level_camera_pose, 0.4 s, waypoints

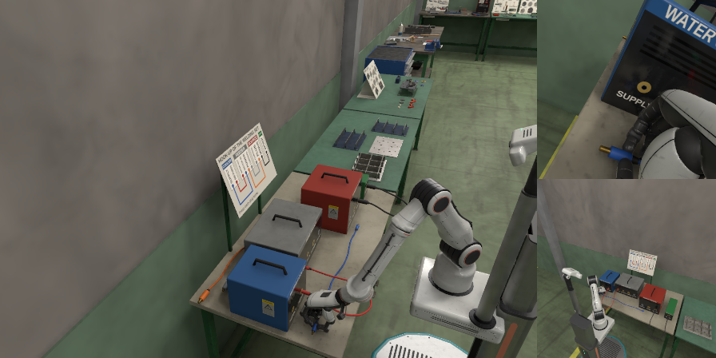R 151 1321 1013, -10 99 -10, -83 -3 56, 0, tips 25 49 154, 27 79 157, 9 62 101, -14 57 90, -30 56 82. Base. Camera 1318, -1 52 85, 100 3 0
R538830503490599490417497556000t500500500i500500500m500500500r500500500l500500500 B500500500

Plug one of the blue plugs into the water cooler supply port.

R538829503489599487417498556000t503521490i503480488m500500493r499501494l500502495
